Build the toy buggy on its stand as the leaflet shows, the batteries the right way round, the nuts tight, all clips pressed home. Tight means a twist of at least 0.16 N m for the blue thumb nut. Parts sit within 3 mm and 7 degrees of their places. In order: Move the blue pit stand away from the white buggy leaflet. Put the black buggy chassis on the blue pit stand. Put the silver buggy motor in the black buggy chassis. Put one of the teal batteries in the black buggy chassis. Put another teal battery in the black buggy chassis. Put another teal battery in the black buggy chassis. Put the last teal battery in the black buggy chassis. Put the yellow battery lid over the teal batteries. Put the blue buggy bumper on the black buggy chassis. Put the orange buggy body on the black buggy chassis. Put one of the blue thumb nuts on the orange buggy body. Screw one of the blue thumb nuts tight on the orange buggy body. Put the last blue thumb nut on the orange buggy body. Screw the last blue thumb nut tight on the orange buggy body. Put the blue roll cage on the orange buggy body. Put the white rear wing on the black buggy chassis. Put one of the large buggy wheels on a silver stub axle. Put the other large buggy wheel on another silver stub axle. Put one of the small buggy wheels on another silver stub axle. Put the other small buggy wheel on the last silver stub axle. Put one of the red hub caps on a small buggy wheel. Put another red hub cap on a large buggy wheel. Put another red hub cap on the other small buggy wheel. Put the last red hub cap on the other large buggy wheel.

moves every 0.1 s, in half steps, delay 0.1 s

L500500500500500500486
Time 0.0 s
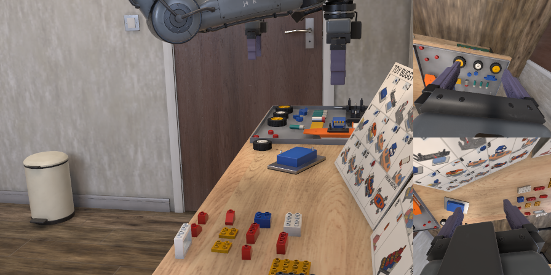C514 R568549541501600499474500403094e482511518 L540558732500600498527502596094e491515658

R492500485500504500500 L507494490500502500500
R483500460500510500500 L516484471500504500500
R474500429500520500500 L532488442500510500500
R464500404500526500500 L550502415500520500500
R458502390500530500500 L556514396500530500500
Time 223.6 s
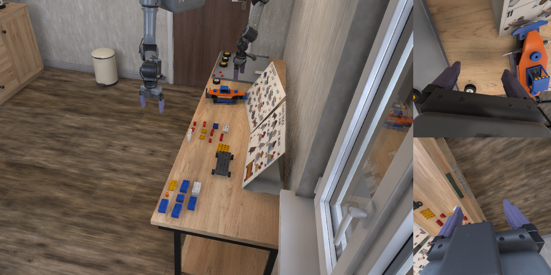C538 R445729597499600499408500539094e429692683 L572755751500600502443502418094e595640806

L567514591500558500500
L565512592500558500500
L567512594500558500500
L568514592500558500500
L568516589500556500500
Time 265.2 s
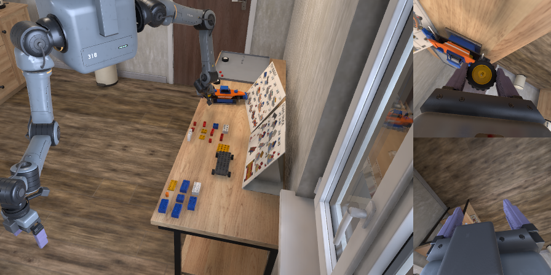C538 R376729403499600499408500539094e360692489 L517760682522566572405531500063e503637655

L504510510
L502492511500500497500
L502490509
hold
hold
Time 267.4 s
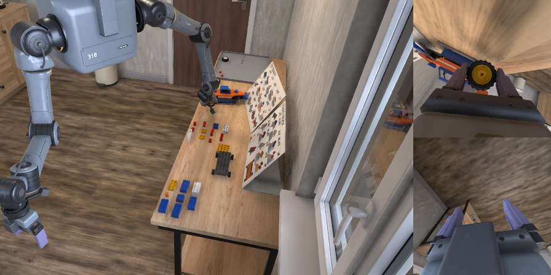C538 R376729403499600499408500539094e360692489 L523773685521566572405532499063e500649651

L501500507
L500500506
L500500506
L498500507
L498500507
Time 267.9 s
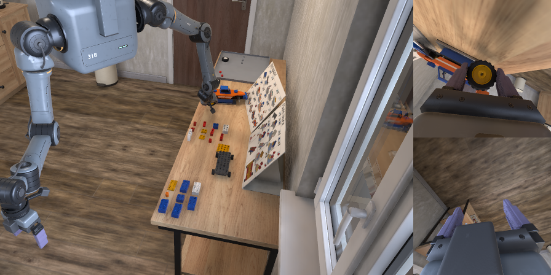C538 R376729403499600499408500539094e360692489 L523773687521566572405532499063e500649651

L498500510
L500500508
L501500507
L501500510
L500500511
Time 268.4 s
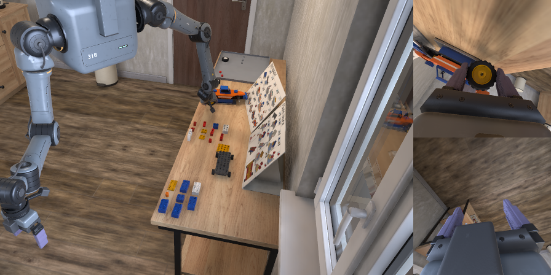C538 R376729403499600499408500539094e360692489 L523773689521566572405532499063e499648652

L500500511
L501500513
L501500513
L501500510
L501500510
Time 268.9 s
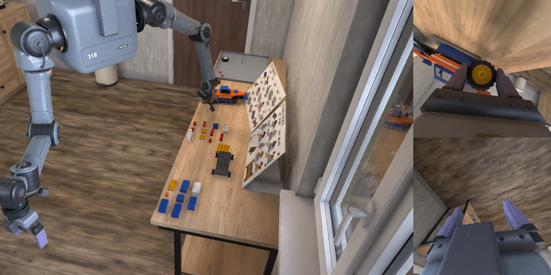C538 R376729403499600499408500539094e360692489 L523773692521566572405532499063e499648652

L501500513
L500500497
hold
hold
hold
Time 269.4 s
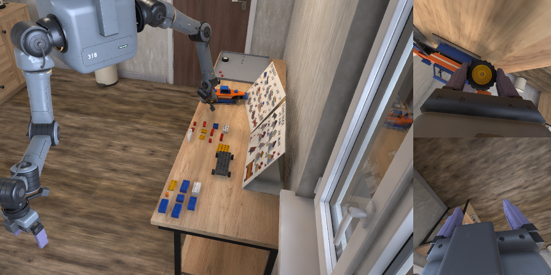C538 R376729403499600499408500539094e360692489 L523773693521566572405532499063e499648652

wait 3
L500500503
L500500506
L500500508
L500500508
L500500508
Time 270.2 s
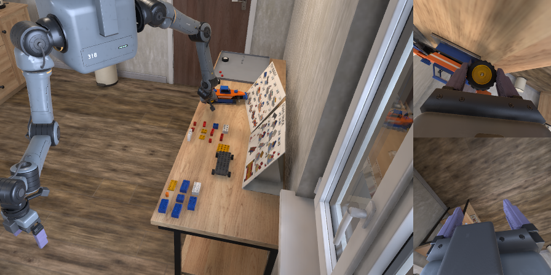C538 R376729403499600499408500539094e360692489 L523773694521566572405532499063e499648652

L500500508
hold
hold
L500500503500500500514
L500500503500500500512
hold
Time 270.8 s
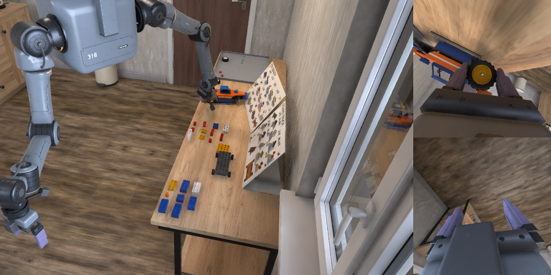C538 R376729403499600499408500539094e360692489 L523773695522566572405532499063e499648653

hold
L499498499
L496482484
L491462470
L484444474497494500500
